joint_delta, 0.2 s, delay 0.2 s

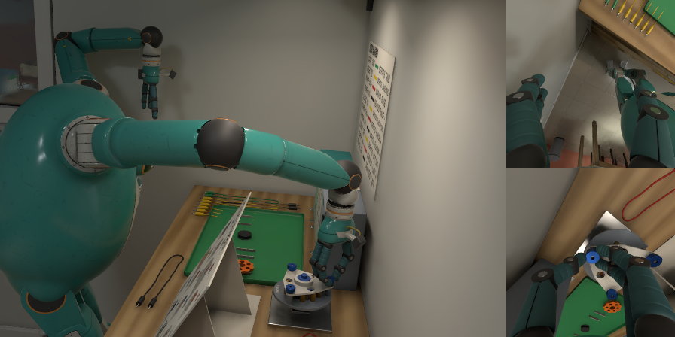R joints 100 81 -104 78 -70 71 -1, 508 -461 103, -1 0 -100, -97 -23 1, 12, tips 0 -14 145, 12 16 147, -12 14 146. L joints 89 123 -51 132 -55 97 -53, 253 375 299, 0 0 -100, 0 -100 0, 126, tips 0 75 145, 12 -74 147, -12 -74 147. Torso joints 467. Base. Camera -59 -1386 691, 35 88 -31, 94 -34 7

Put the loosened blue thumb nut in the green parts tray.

R490502520498493507340488t500508497i500490496m500493497 L499498500499499500501500 B500500500
